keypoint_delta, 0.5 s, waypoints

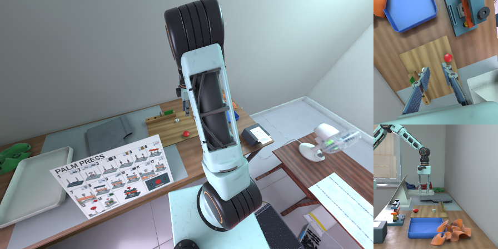R -5 552 557, 0 100 -1, 27 -1 -96, 39. Base. Camera 736, 0 78 63, 100 0 0

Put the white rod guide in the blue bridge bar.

R436555555499499497497500506
